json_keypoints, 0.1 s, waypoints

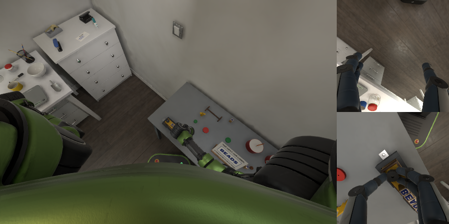R 314 -100 67, 0 1 -100, -35 94 1, 17, tips 0 -20 145, 12 15 146, -12 14 146. L 251 741 262, 0 0 -100, -100 0 0, 126, tips 0 75 145, 12 -74 147, -12 -74 147. Base. Camera 90 7 1029, 39 3 -92, 8 -100 0
{"right": {"points": [314.5, -101.2, 186.6, 321.0, -117.7, 66.5, 307.8, -83.0, 66.7], "thumb": [0.0, -19.7, 144.6], "index": [11.5, 15.2, 145.9], "middle": [-11.5, 14.0, 145.5]}, "left": {"points": [251.1, 741.7, 382.1, 177.8, 741.5, 262.2, 323.9, 741.5, 261.9], "thumb": [0.0, 75.2, 145.4], "index": [11.5, -74.1, 146.5], "middle": [-11.5, -74.1, 146.5]}, "base": [0.0, 0.0, 0.000]}

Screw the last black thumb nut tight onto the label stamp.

{"right": {"points": [315.2, -100.7, 189.0, 331.2, -115.7, 68.9, 299.0, -85.3, 69.0], "thumb": [0.0, -23.2, 144.8], "index": [11.5, 18.9, 146.0], "middle": [-11.5, 17.8, 145.6]}, "left": {"points": [250.9, 741.0, 382.5, 177.8, 740.9, 262.5, 323.9, 740.9, 262.4]}, "base": [0.0, -0.1, 0.001]}
